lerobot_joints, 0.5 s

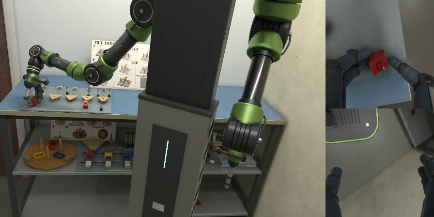R joints 0 -47 123 0 -104 0, 128 -220 758, 21 0 -98, 98 0 21, 126, tips 0 -75 146, 12 74 147, -12 74 147. L joints 88 31 67 -41 -103 -87, 31 780 879, 0 0 -100, -99 -15 0, 30, tips 0 24 145, 12 -24 146, -12 -23 147. Torso joints 653. Base. Camera -948 -214 1509, 86 28 -42, 36 -93 12
{"right_j1.pos": 0.0, "right_j2.pos": -47.4, "right_j3.pos": 122.9, "right_j4.pos": -0.1, "right_j5.pos": -103.6, "right_j6.pos": -0.2, "right_grip.pos": 100, "right_thumb_x.pos": 0.0, "right_thumb_y.pos": -74.9, "right_thumb_z.pos": 145.6, "right_index_x.pos": 11.5, "right_index_y.pos": 73.7, "right_index_z.pos": 146.7, "right_middle_x.pos": -11.5, "right_middle_y.pos": 73.7, "right_middle_z.pos": 146.7, "left_j1.pos": 87.9, "left_j2.pos": 30.9, "left_j3.pos": 67.2, "left_j4.pos": -40.5, "left_j5.pos": -103.3, "left_j6.pos": -86.9, "left_grip.pos": 24, "left_thumb_x.pos": 0.0, "left_thumb_y.pos": 24.2, "left_thumb_z.pos": 145.2, "left_index_x.pos": 11.5, "left_index_y.pos": -23.6, "left_index_z.pos": 146.1, "left_middle_x.pos": -11.5, "left_middle_y.pos": -22.9, "left_middle_z.pos": 146.5, "t1.pos": 652.8, "forward.pos": 0.0, "left.pos": 0.0, "turn_left.pos": 0.0}

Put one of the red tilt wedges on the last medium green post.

{"right_j1.pos": 0.1, "right_j2.pos": -47.4, "right_j3.pos": 122.9, "right_j4.pos": -0.1, "right_j5.pos": -103.6, "right_j6.pos": -0.3, "right_grip.pos": 100, "right_thumb_x.pos": 0.0, "right_thumb_y.pos": -74.8, "right_thumb_z.pos": 145.6, "right_index_x.pos": 11.5, "right_index_y.pos": 73.6, "right_index_z.pos": 146.8, "right_middle_x.pos": -11.5, "right_middle_y.pos": 73.6, "right_middle_z.pos": 146.8, "left_j1.pos": 87.9, "left_j2.pos": 30.9, "left_j3.pos": 67.3, "left_j4.pos": -40.6, "left_j5.pos": -103.3, "left_j6.pos": -86.9, "left_grip.pos": 14, "left_thumb_x.pos": 0.0, "left_thumb_y.pos": 21.2, "left_thumb_z.pos": 145.3, "left_index_x.pos": 11.5, "left_index_y.pos": -15.7, "left_index_z.pos": 146.1, "left_middle_x.pos": -11.5, "left_middle_y.pos": -16.1, "left_middle_z.pos": 146.6, "t1.pos": 652.8, "forward.pos": -0.2, "left.pos": 0.0, "turn_left.pos": 0.0}
